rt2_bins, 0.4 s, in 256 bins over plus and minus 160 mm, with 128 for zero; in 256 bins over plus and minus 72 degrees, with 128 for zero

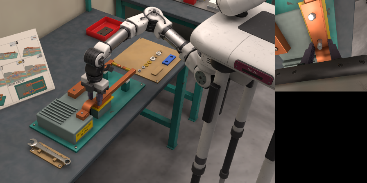R 569 344 957, 0 1 -100, -98 -19 0, 36. Base. Camera -383 1175 2044, 51 -59 -63, -73 -68 5

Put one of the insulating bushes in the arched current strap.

0 128 128 132 128 128 128 139 128 128 128
